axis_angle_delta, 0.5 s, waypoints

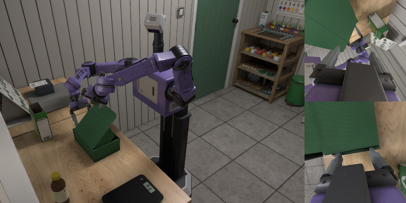R 508 -83 89, -2 45 -89, 100 2 -1, 86. L 512 57 285, 8 -70 -71, 75 -43 51, 94. Base. Camera 903 1035 904, -53 -67 -52, -79 61 1

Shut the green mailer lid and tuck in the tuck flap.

right position: 0.1 -0.4 0.3; rotation: -0.33 -0.93 0.15 0.3
left position: -0.1 -6.8 -1.1; rotation: 0.08 -0.99 -0.11 5.8
base: 0.0 0.0 0.0
